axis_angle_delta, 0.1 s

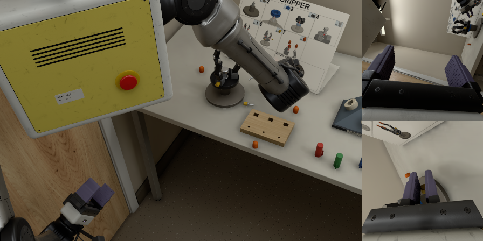R 359 -578 74, 78 13 -61, -57 -26 -78, 13. L -29 69 208, 38 -84 37, 37 -23 -90, 94. Base. Camera -683 -27 1100, 66 -15 -73, -31 -95 -9

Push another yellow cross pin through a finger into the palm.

right position: -0.8 0.5 1.3; rotation: 0.33 -0.75 -0.57 20.9; gripper: 0.0
left position: 0.0 0.0 0.0
base: 0.0 0.0 0.0
